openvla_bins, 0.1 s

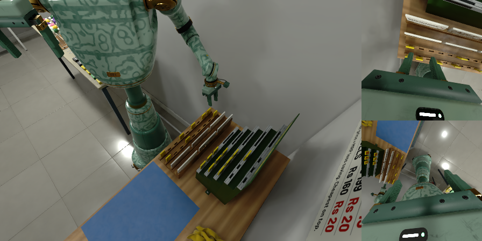R -381 -181 439, 3 57 82, -100 -1 4, 110. L 189 -111 974, 20 69 69, -69 60 -40, 43. Base. Camera 959, -3 -57 -82

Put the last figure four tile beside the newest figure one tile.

128 128 128 128 128 128 255 128 128 148 128 128 128 99 128 128 128
